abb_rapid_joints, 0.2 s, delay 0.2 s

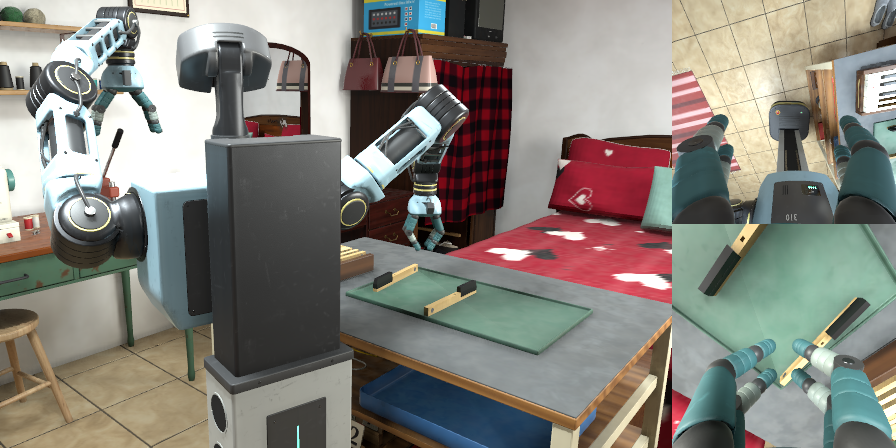R joints 20 133 -58 98 -48 61 88, 247 -624 116, 1 0 -100, 52 85 0, 16, tips 19 -16 131, 19 17 131, -19 16 131, -19 -16 131. L joints 139 2 -111 42 -44 115 -49, 475 60 429, 0 0 -100, 0 -100 0, 112, tips 19 66 131, 19 -66 131, -19 -66 131, -19 66 131. Torso joints 614. Base. Camera -874 406 520, 81 -54 -23, -56 -83 0
T_ROB_R: MoveAbsJ [20.1,133.4,-58.2,97.5,-48.0,60.7,87.8], vmax, fine, tool0;
T_ROB_R: g_MoveTo 16.2;
T_ROB_R: Set_thumb [18.7,-15.9,130.9];
T_ROB_R: Set_index [18.6,16.5,131.3];
T_ROB_R: Set_middle [-18.6,15.8,130.9];
T_ROB_R: Set_ring [-18.6,-16.0,131.2];
T_ROB_L: MoveAbsJ [138.8,2.4,-110.8,41.7,-43.8,115.2,-49.2], vmax, fine, tool0;
T_ROB_L: g_MoveTo 111.7;
T_ROB_L: Set_thumb [18.6,66.1,131.0];
T_ROB_L: Set_index [18.6,-66.1,131.0];
T_ROB_L: Set_middle [-18.6,-66.1,131.0];
T_ROB_L: Set_ring [-18.6,66.1,131.0];
Set_torso [613.9];
Set_base [0.0,0.0,0.0];

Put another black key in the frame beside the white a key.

T_ROB_R: MoveAbsJ [21.1,136.6,-67.8,97.6,-43.3,56.9,97.1], vmax, fine, tool0;
T_ROB_R: g_MoveTo 15.5;
T_ROB_R: Set_thumb [18.7,-15.9,131.0];
T_ROB_R: Set_index [18.6,16.4,130.9];
T_ROB_R: Set_middle [-18.6,16.3,130.8];
T_ROB_R: Set_ring [-18.6,-15.9,130.8];
